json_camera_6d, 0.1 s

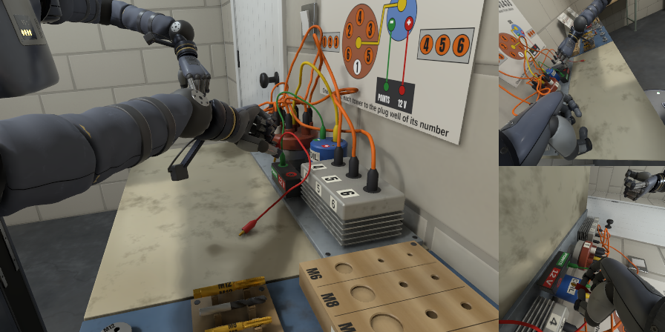R 63 -29 644, 89 38 26, -11 -37 92, 0, tips 17 36 106, 19 56 108, 7 45 62, -10 43 56, -22 42 51. L -173 -175 948, -8 96 28, -53 -28 80, 11, tips 17 -29 106, 18 -65 107, 7 -44 74, -10 -40 66, -22 -39 59. Base. Camera 321, -6 -93 -37
{"right": {"position": [0.063, -0.029, 0.644], "rotation": [-0.446, 0.849, 0.283, -0.111, -0.366, 0.924], "gripper": 0.000, "thumb": [0.017, 0.036, 0.106], "index": [0.019, 0.056, 0.108], "middle": [0.007, 0.045, 0.062], "ring": [-0.010, 0.043, 0.056], "little": [-0.022, 0.042, 0.051]}, "left": {"position": [-0.173, -0.175, 0.948], "rotation": [-0.843, 0.081, -0.531, -0.531, -0.281, 0.799], "gripper": 0.011, "thumb": [0.017, -0.029, 0.106], "index": [0.018, -0.065, 0.107], "middle": [0.007, -0.044, 0.074], "ring": [-0.010, -0.040, 0.066], "little": [-0.022, -0.039, 0.059]}, "base": [0.000, 0.000, 0.000]}

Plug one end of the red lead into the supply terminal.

{"right": {"position": [0.086, -0.022, 0.657], "rotation": [-0.413, 0.864, 0.288, -0.111, -0.362, 0.926], "gripper": 0.000, "thumb": [0.021, 0.057, 0.092], "index": [0.023, 0.035, 0.093], "middle": [0.007, 0.045, 0.062], "ring": [-0.010, 0.043, 0.056], "little": [-0.021, 0.041, 0.051]}, "left": {"position": [-0.173, -0.175, 0.948], "rotation": [-0.843, 0.080, -0.532, -0.531, -0.281, 0.799], "gripper": 0.011, "thumb": [0.017, -0.029, 0.106], "index": [0.017, -0.065, 0.107], "middle": [0.007, -0.044, 0.073], "ring": [-0.010, -0.040, 0.066], "little": [-0.021, -0.039, 0.059]}, "base": [0.000, 0.000, 0.000]}
